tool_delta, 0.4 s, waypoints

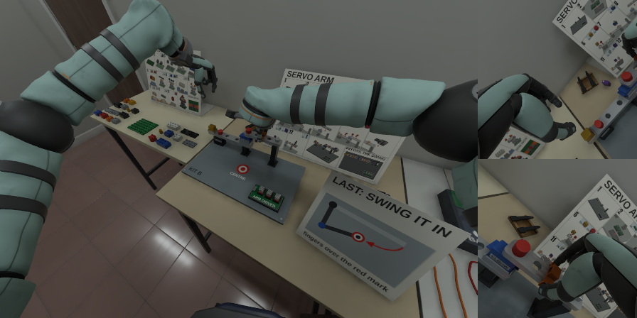R 70 338 436, -4 99 13, 52 -9 85, 20, tips 12 16 105, 12 59 105, 5 38 53. L -104 211 498, 1 100 3, -61 3 -79, 18, tips 13 -18 104, 13 -61 105, 5 -37 62. Base. Head 9 32. Camera 1267, -3 72 69, 100 4 0

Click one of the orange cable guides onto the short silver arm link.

R501499501500500500485t501512498i502489497m500500500 L500500500500500500499t500500500i500501500m500500499 B500500500 E499500
